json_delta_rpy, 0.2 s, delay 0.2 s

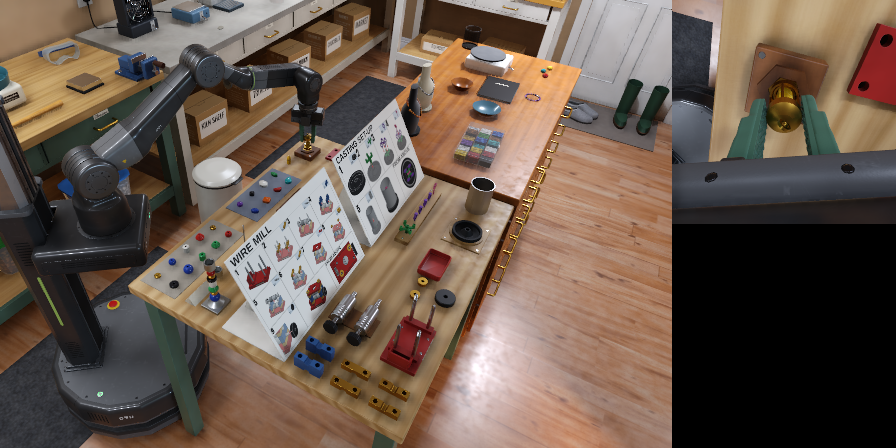R 729 292 69, 0 0 -100, 93 -37 0, 29. Base. Camera 468 -1245 1064, 18 72 -67, 98 -20 5

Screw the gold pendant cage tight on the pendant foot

{"arm": {"position": {"x": -0.4, "y": 0.1, "z": -0.6}, "rotation": {"roll": 0.0, "pitch": 0.1, "yaw": 1.5}, "grip": 0.34}}
